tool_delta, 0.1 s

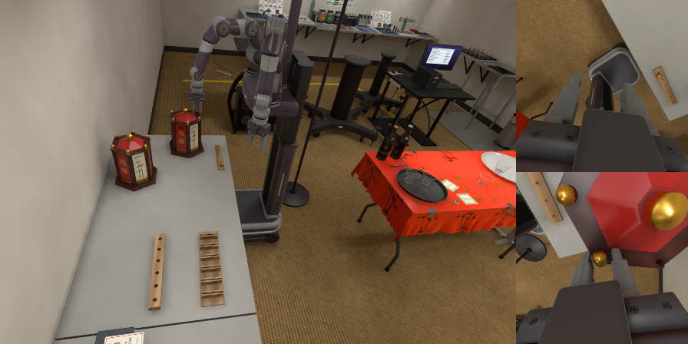R -258 866 1580, 0 100 0, -100 0 -9, 28. L 89 765 1129, 0 100 0, -82 0 57, 56. Base. Camera 1105, 8 63 77, 99 -13 0

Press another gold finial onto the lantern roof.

R499499500500500500472 L500500500 B500500500
